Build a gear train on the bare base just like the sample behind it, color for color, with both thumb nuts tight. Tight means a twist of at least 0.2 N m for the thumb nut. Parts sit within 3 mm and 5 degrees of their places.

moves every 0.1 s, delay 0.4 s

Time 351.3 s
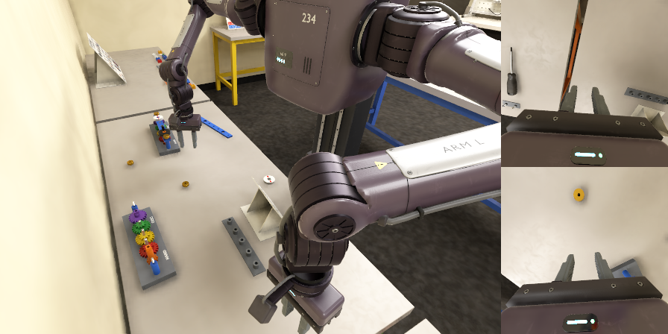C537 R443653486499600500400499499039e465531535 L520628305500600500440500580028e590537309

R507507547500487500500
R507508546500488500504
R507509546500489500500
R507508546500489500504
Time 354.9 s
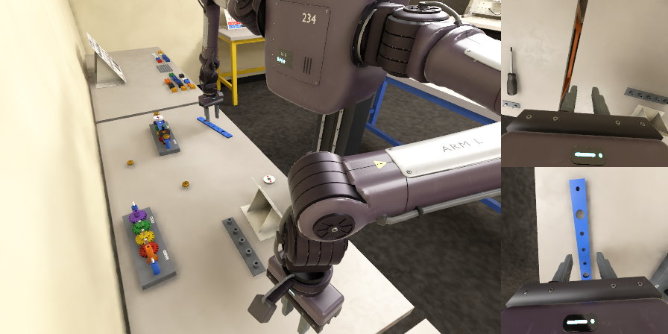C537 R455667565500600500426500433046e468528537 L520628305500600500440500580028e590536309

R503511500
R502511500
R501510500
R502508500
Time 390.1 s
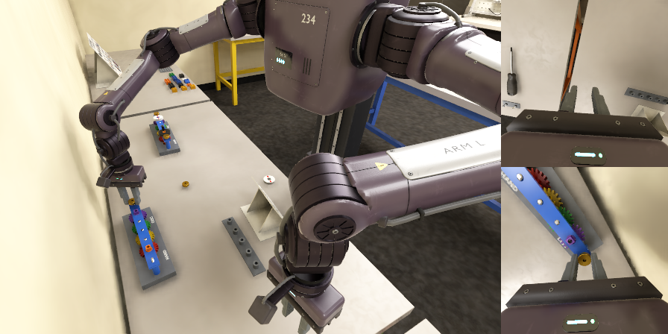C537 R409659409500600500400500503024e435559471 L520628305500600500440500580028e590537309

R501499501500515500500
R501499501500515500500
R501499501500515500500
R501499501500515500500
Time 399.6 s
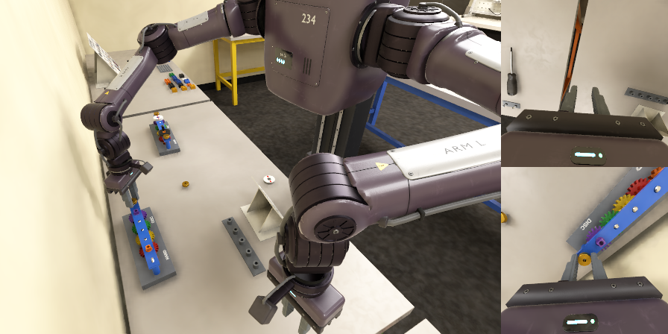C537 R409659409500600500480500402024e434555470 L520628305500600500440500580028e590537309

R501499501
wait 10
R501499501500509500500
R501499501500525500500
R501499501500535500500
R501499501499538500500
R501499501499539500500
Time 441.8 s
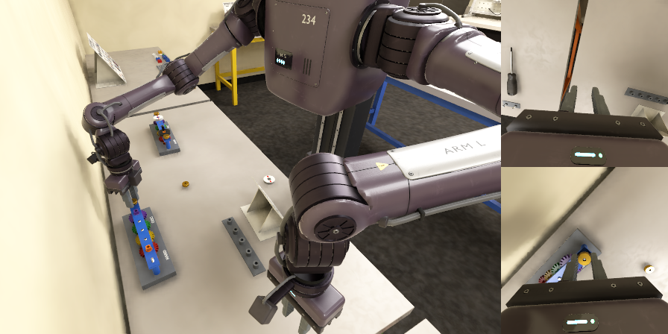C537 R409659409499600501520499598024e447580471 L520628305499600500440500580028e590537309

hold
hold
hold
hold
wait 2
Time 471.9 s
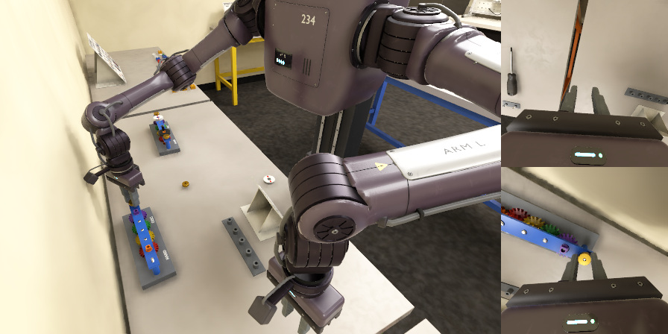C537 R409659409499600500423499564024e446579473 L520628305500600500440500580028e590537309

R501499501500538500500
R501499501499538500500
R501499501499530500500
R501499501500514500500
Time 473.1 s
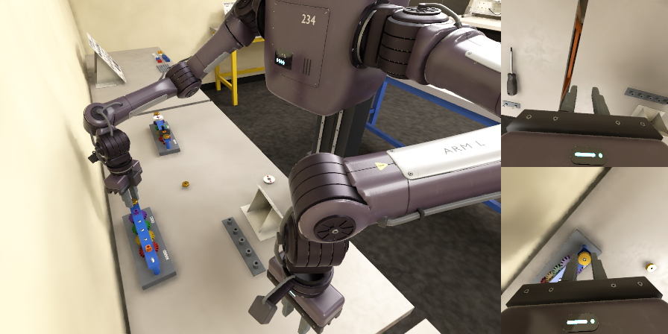C537 R409659409499600501522499597024e448582471 L520628305500600500440500580028e590537309

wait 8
R501501501500493500496
R501502501500485500500
R500501502500479500500
R500499502500474500506
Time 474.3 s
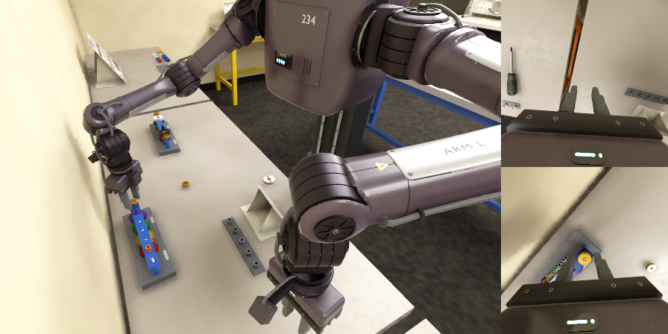C537 R409659409499600501522499597038e448582471 L520628305500600500440500580028e590537309

R500499501500468500500
R501499500500463500500
R501499500500461499500
R501499501500461499500
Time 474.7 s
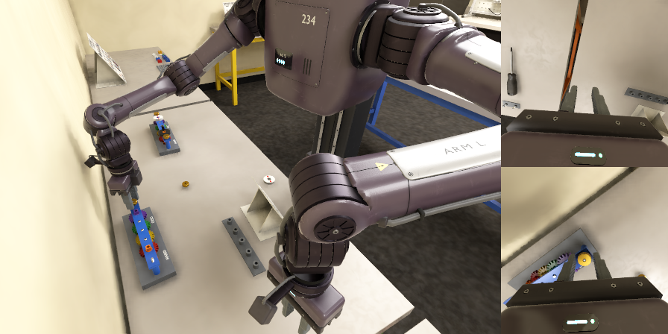C537 R409660409498600501491499600034e447581472 L520628305500600500440500580028e590537309

R500499502500461500500
R501499502500461500500
R501499501501461500500
R501499501501461500500
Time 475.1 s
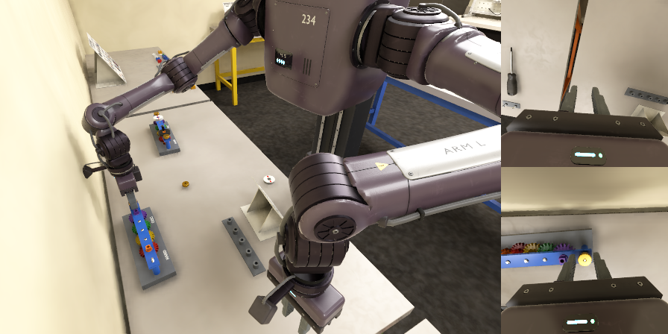C537 R409660409499600500437499578034e445578472 L520628305500600500440500580028e590537309

R501499501500461500500
R500499501500462500500
R500499502500466500500
R501500501500471500500
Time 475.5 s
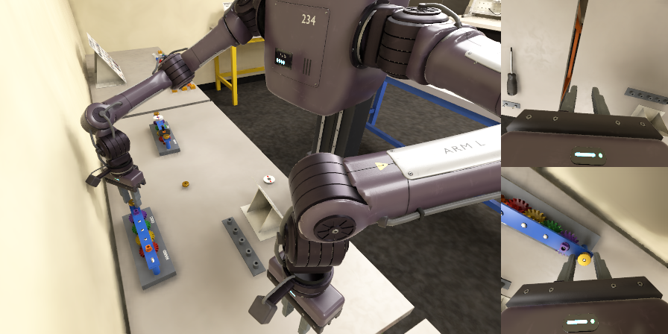C537 R409660409499600501406499535034e444576472 L520628305500600500440500580028e590537309

R501499501500478500500
R501499501500485500500
R501500501500492500500
hold
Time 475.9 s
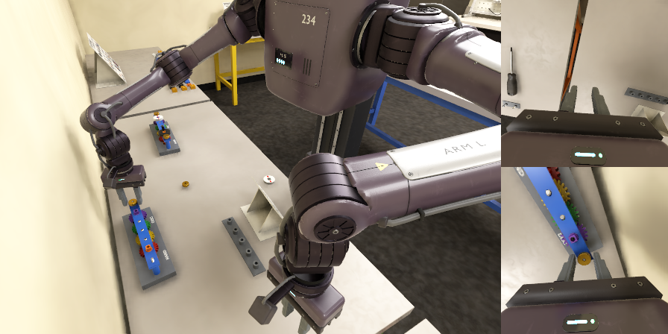C537 R409660409499600500402499481034e442574473 L520628305500600500440500580028e590537309

hold
R500499501500500500466
hold
R501499501
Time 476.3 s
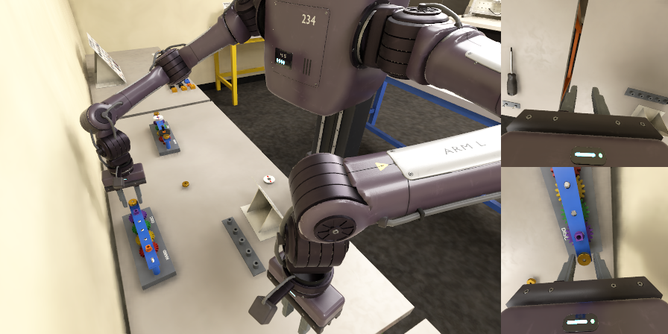C537 R409660409499600500408499462034e442573473 L520628305500600500440500580028e590537309

hold
R500499501
hold
hold
hold
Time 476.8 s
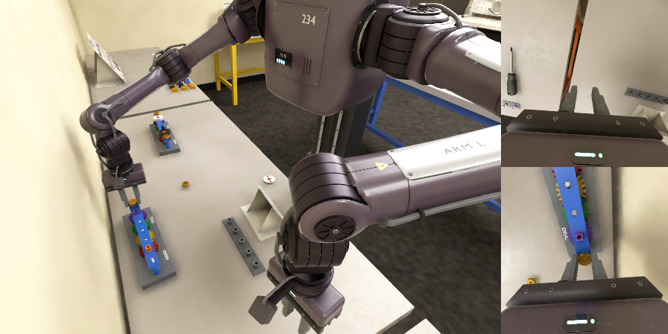C537 R409660409499600500408499462024e442573473 L520628305499600500440500580028e590537309

R500499501500504500500
R500499501500508500500
R500499501499510500500
R500499501499510500500
R500499501500509501500
R500499501500509501500
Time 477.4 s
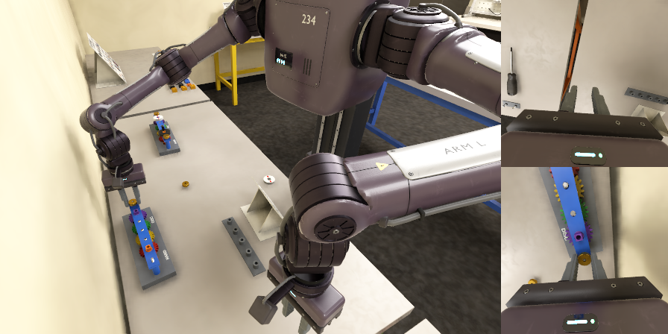C537 R409660409499600501406500467024e442573472 L520628305499600500440500580028e590537309

R500499501500509500500
R500499501500509500500
R500499501499509501500
R500499501499509501500
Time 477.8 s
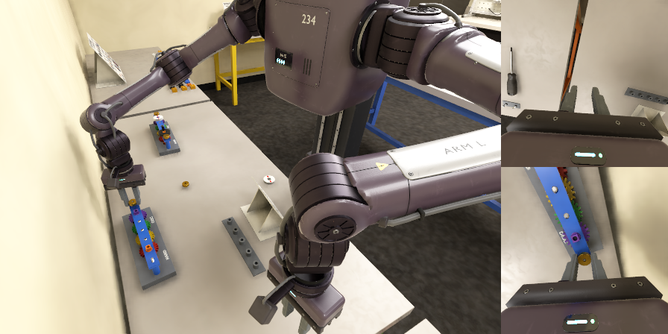C537 R409660409499600500402499479024e442574473 L520628305500600500440500580028e590537309

R500499501500509500500
R500499501500509500500
R500499501500509500500
R500499501500509501500
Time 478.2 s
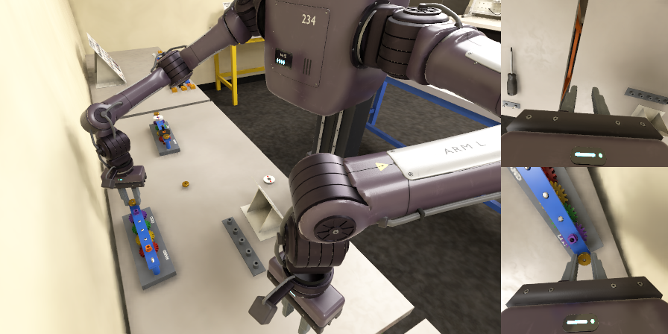C537 R409660409499600500400499493023e443574473 L520628305500600500440500580028e590537309

R500499501500509501500
R500499501499509500500
R500499501499509500500
R500499501500509501500
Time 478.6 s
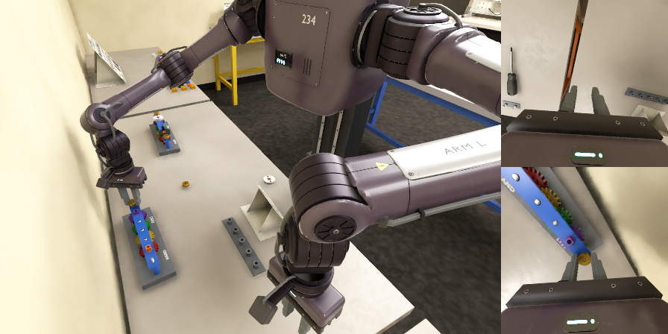C537 R409660409499600501400499509023e443575472 L520628305500600500440500580028e590537309

R500499501500509501500
R500499501500509500500
R500499501500509500500
R500499501499509501500
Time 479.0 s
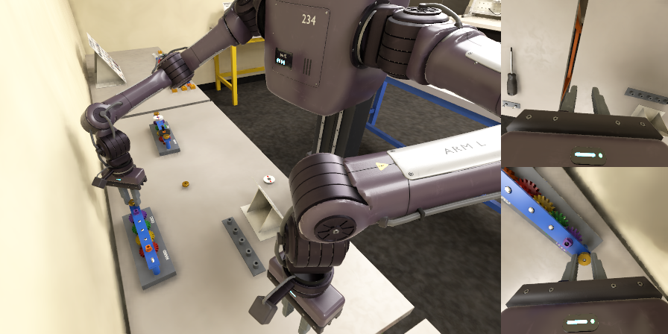C537 R409660409499600500403499522023e444576472 L520628305499600500440500580028e590537309

R500499501499509501500
R500499501500509500500
R500499501500509500500
R500499501500509501500
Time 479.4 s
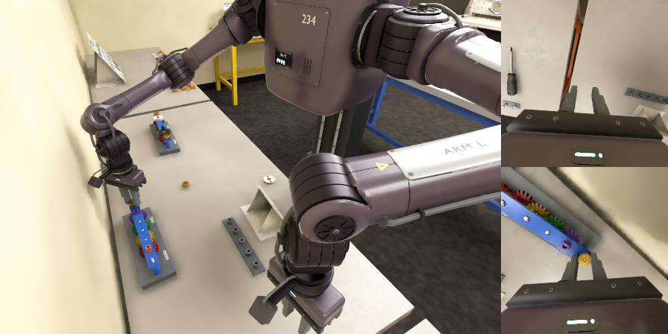C537 R409660409499600500407499536023e444576473 L520628305500600500440500580028e590537309

R500499501500509501500
R500499501500509500500
R500499501500509500500
R500499501499509501500
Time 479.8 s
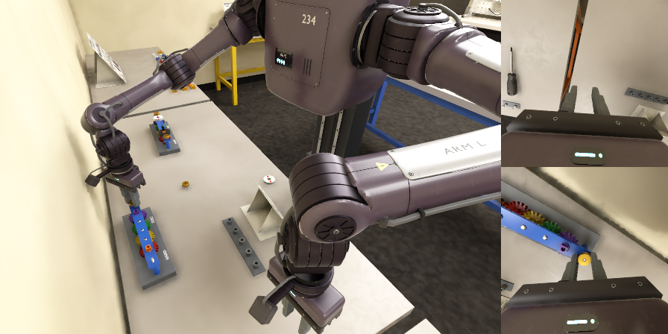C537 R409660409499600500413499548023e444577472 L520628305499600500440500580028e590537309

R500499501499509501500
R500499501500509500500
R500499501500509500500
R500499501500509501500
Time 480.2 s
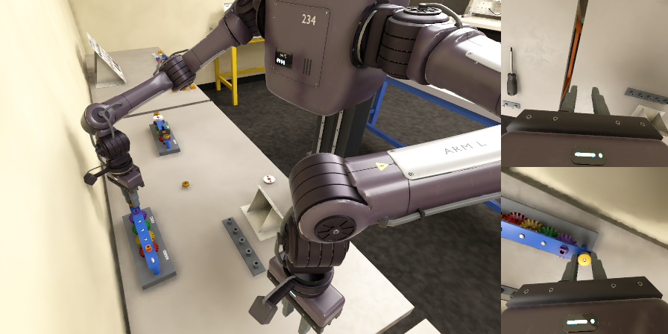C537 R409660409499600501419499559023e445577472 L520628305499600500440500580028e590537309

R500499501500509501500
R500499501500509501500
R500499501500509500500
R500499501500509500500
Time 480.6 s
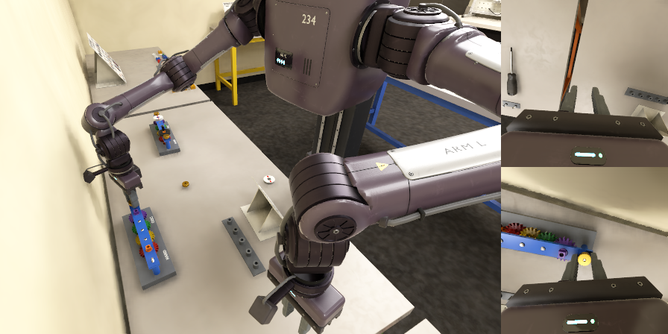C537 R409660409499600500430499571023e445578472 L520628305499600500440500580028e590537309

R500499501500509501500
R500499501500509501500
R500499501500509501500
R500499501500509501500
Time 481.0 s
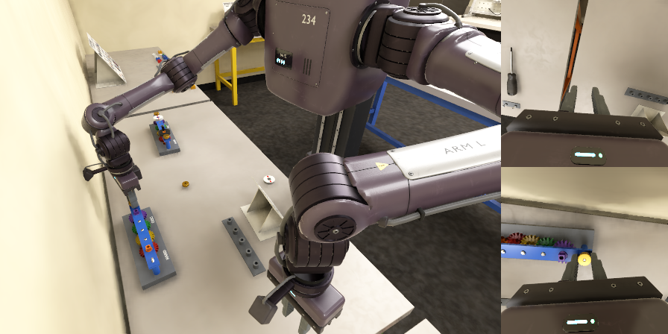C537 R409660409499600501440499580023e446579472 L520628305499600500440500580028e590537309

R500499501500509500500
R500499501500509500500
R500499501499509501500
R500499501499509501500
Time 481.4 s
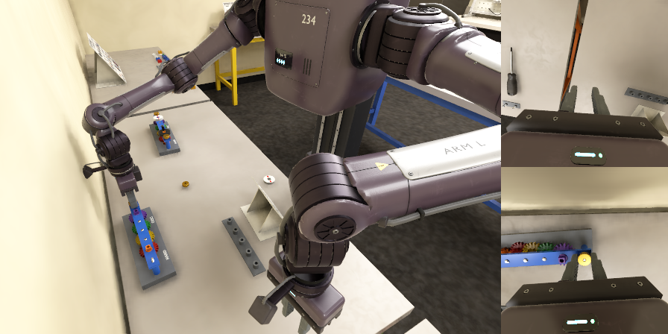C537 R409660409499600501452499588023e446580472 L520628305500600500440500580028e590537309

R500499501500509500500
R500499501500508500500
R500499501500506500500
R500499501500505501500
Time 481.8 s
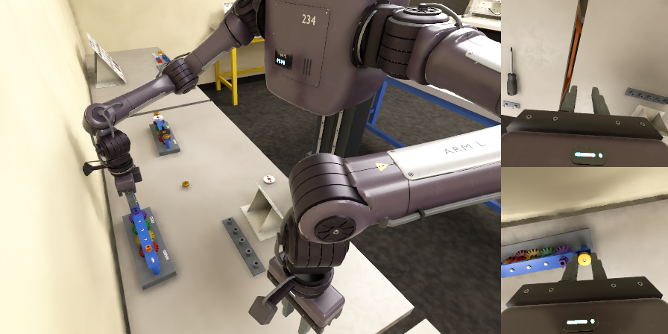C537 R409660409499600500464499593023e447580472 L520628305499600500440500580028e590537309

R500499501500504501500
R500499501500503500500
R500499501500503500500
R500499501500503500500
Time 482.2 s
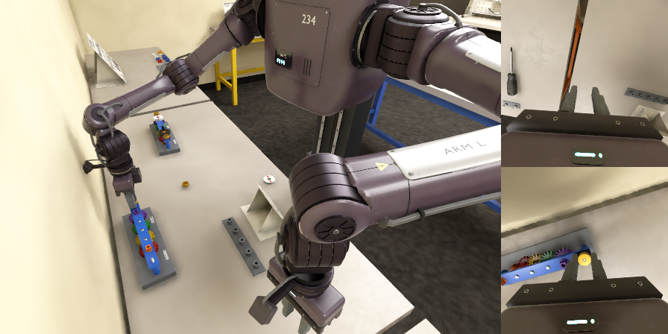C537 R409660409499600501474499596023e447581472 L520628305500600500440500580028e590537309

R500499501500504500500
R500499501500504501500
R500499501500503501500
R500499502500503500500
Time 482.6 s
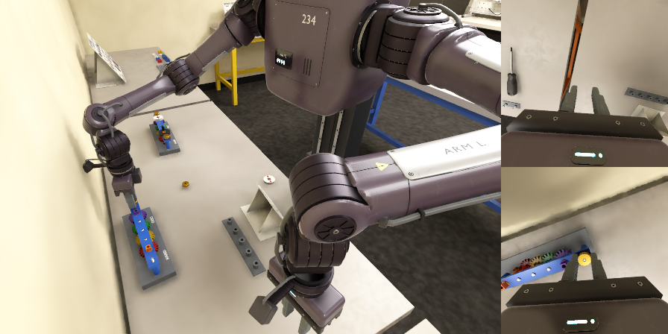C537 R409660409499600501478499597023e447581471 L520628305499600500440500580028e590537309

R500499502500504500500
R500499502500504500500
R500499501500503500500
R501499501500500500500
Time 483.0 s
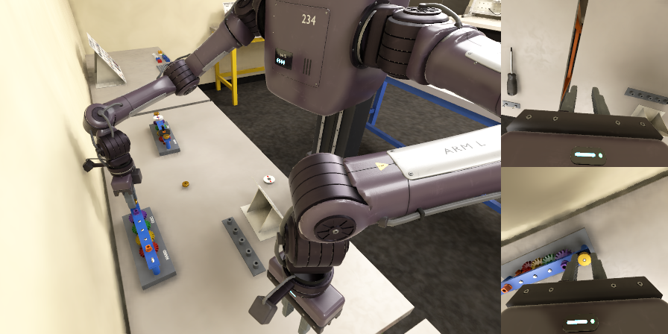C537 R409660409499600501482499598023e447581471 L520628305500600500440500580028e590537309

hold
hold
R501499502500499500500
hold
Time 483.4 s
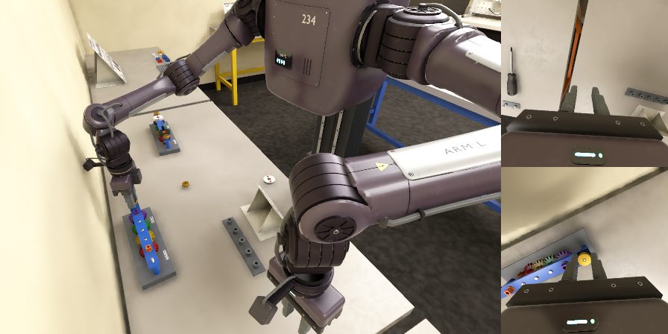C537 R409660409499600501486499599023e447581471 L520628305500600500440500580028e590537309

hold
R501499502500500500500
R501499501500501500500
R501499501500502500500
R501499501500503500500
hold
R501499501500499500500
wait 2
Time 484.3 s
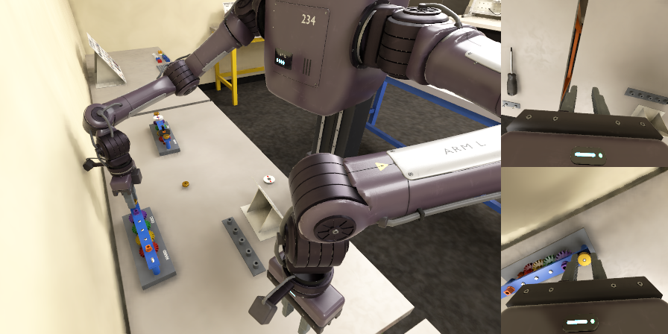C537 R409660409499600501486499599023e447581471 L520628305500600500440500580028e590537309

hold
hold
R501499501500501500500
hold
